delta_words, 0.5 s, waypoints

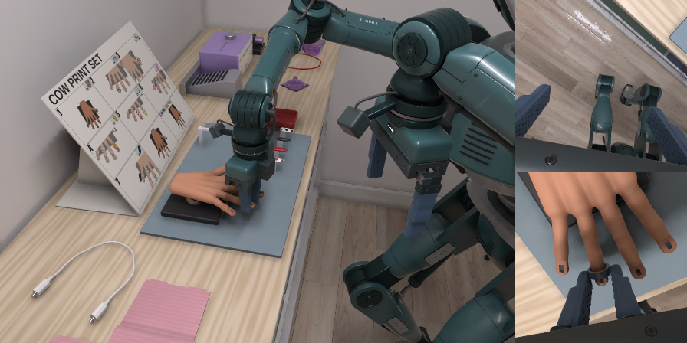R -8 604 707, 0 100 0, 46 0 89, 23. L 182 389 469, 0 100 0, -19 0 98, 110. Base. Camera 666, 1 60 80, 100 -1 0

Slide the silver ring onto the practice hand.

R left 9 up 1 away 5 close 5
